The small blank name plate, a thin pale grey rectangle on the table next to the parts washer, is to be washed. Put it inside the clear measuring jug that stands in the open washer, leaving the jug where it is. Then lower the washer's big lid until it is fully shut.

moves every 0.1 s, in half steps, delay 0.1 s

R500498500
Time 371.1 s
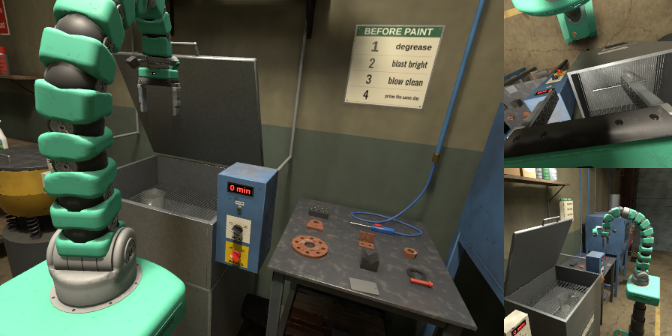C518 R428529461500600500406500534110e428462401

R513496496500504500500
R534498488500508500500
R563500479500512500500
R586504471500518500497
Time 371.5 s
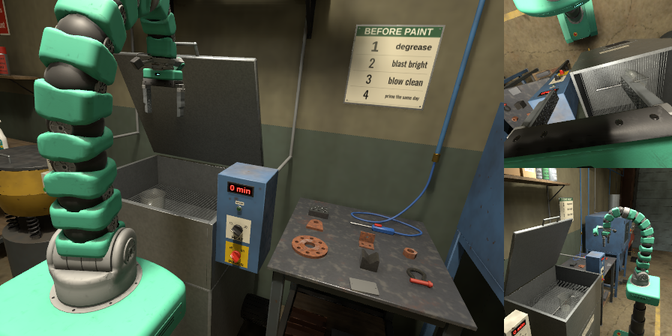C518 R433529460500600500407500538110e430462400

R602508468500522500500
R604510467500522498500
R604514469500522498500
R605514471500522498500
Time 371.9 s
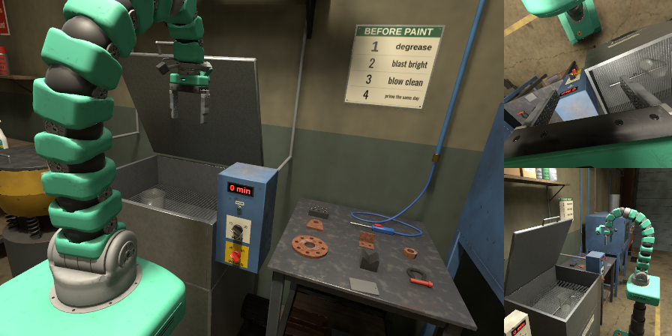C518 R455532453499600500415499552107e440464395

R605516473500524498500
R603520474500524498496
R603524474500524498500
R604528478499524496495
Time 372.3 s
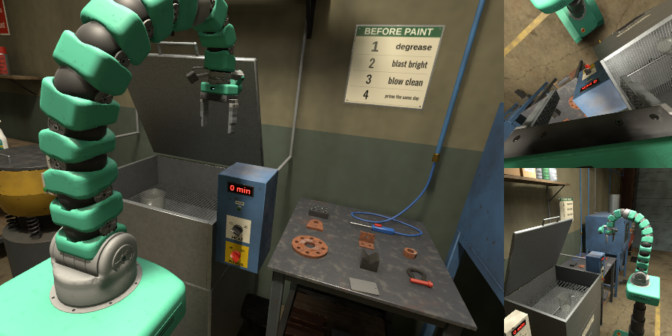C518 R478536448499600500425499567107e452467393

R602530480499522496500
R602534480500522498500
R604538478500524498500
R600540480500526498497e560532508
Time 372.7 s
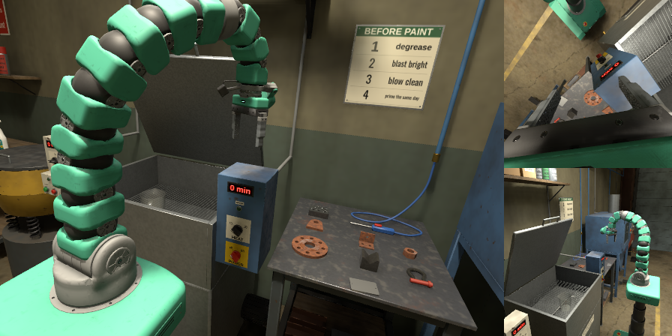C518 R503545443499600500440499580102e467473396

R598538481501526496507
R600540480499526496500
R597546485500524498500
R597548487499524496497
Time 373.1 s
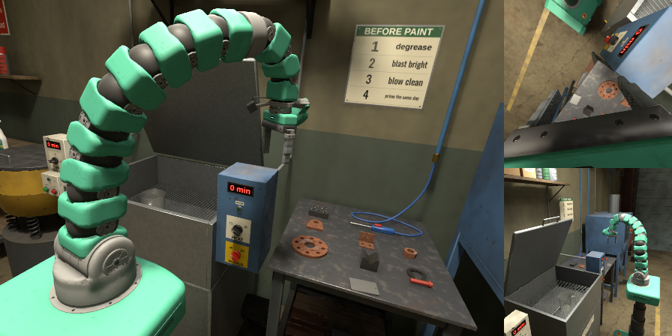C518 R525555439498600500457499590099e481481399

R593552486499526496500
R592556490499526496495
R594562492499524496500
R586566493499522496500
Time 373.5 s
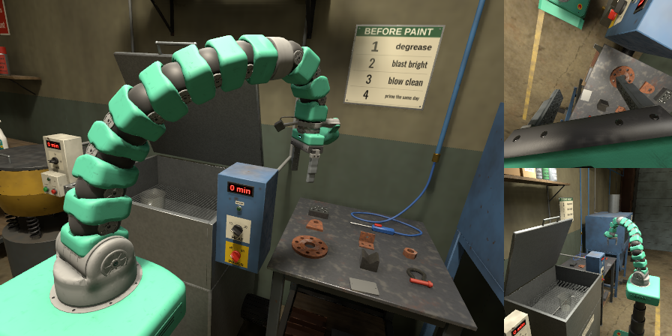C518 R542565437499600500474500596094e491489404

R586570495501522496500
R583574498500522498500
R579572498499522496500
R575576501499522494496e553572535
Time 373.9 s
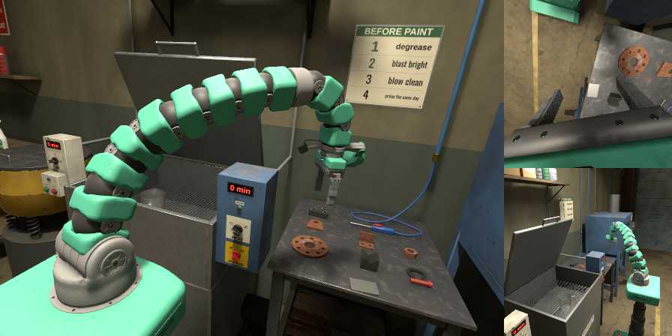C518 R563583436498600500493500600094e508508415

R573580501499522496500e558572530
R573582501499522496495e563570523
R570584504499522496500e564570515
R566586505502520498500e562572507
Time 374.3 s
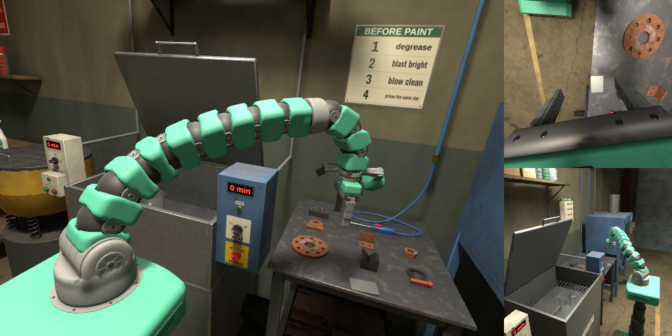C518 R577599436499600499508501600089e518520421

R558576504502518498500e554570505
R541558503502514498500
R521536504502508498500
R509512505502504498503
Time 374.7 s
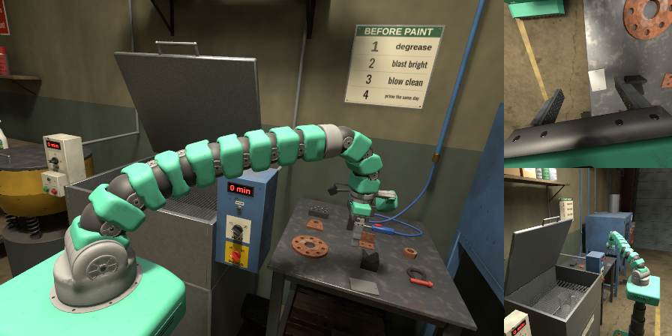C518 R588614437499600500520501598089e530537423

hold
hold
R500496500500498498496
R500496500
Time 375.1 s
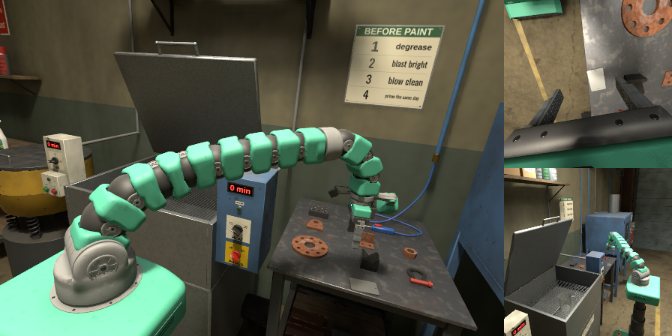C518 R588615437500600500521500598092e530538423

R500496500500500500500
hold
hold
hold
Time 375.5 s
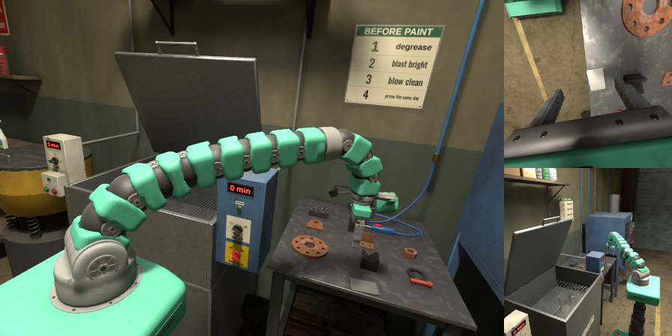C518 R588615437500600500521500598088e530538423

hold
R500496498
R500494498
R500494498
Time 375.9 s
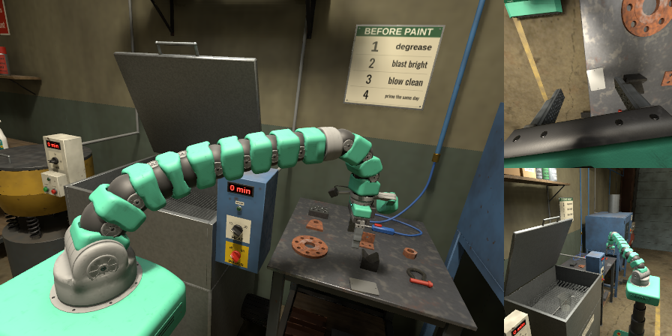C518 R588615437500600500521500598088e530538423

hold
hold
R508512499
R520532498500500500503
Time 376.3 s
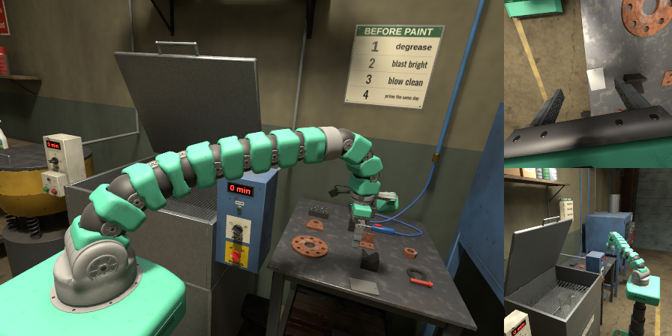C518 R588615437500600500520500598088e530538423

R532556498
R538562497500500500497e537574491
R534554496e535554482
R524534498502502498500
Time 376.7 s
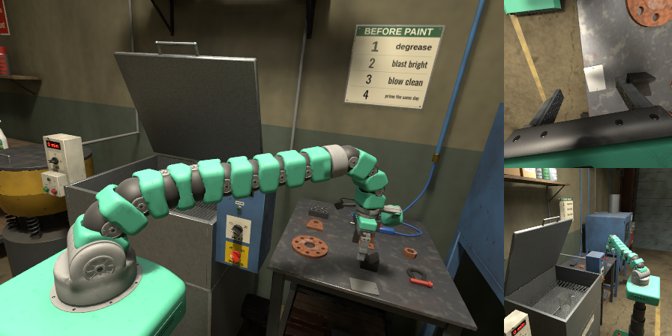C518 R595627437499600499520501598091e537552424

R516528501e516538489
R518526499e520544484
R520522497e522562478
R512518500e517556481
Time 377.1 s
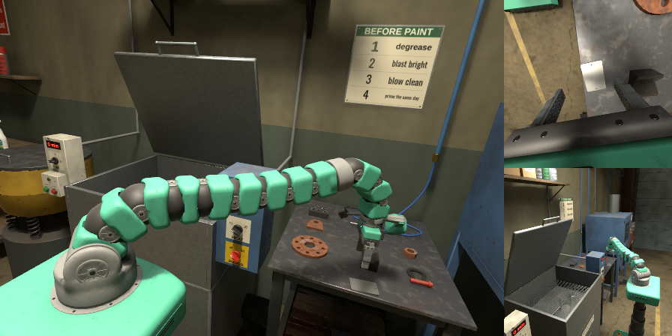C518 R599633437500600499521501598085e541562421

R504508499502500500503
hold
hold
R500496498
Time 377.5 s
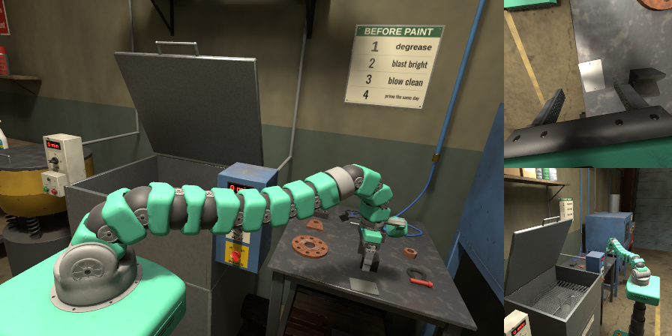C518 R600635437500600500521500598088e543572419

R500496500500500500496
hold
hold
hold
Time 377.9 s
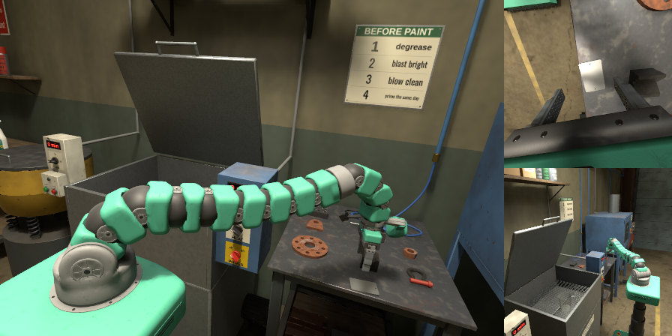C518 R600635437500600500521500598084e543569419

hold
R500498500
R500508500e500484498
R500518500500500498496
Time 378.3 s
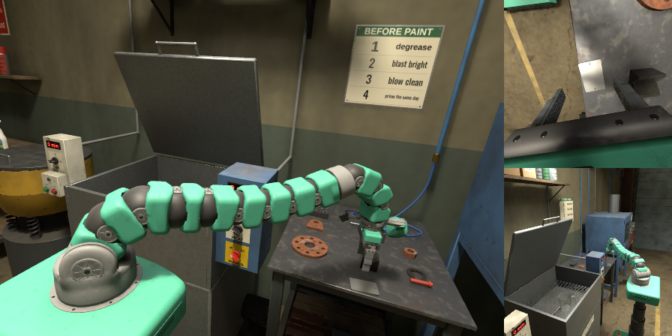C518 R601636437500600500521500598084e543569419

R498534500
R499546504500500498494
R501552504499500496500
R501550504
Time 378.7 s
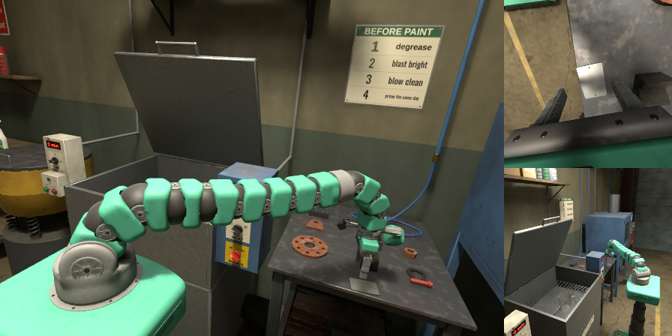C518 R600645438501600499521500598078e543569419

R500542502501500496500
R500532502
R498516500500500498500
R502502500500500498503
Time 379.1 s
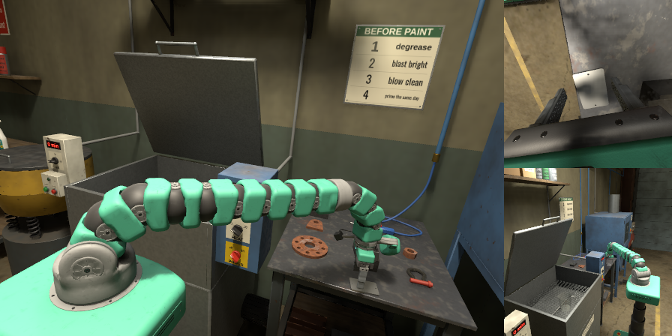C518 R600654438503600499521500598078e543573420

hold
hold
R498496500500500500496
hold
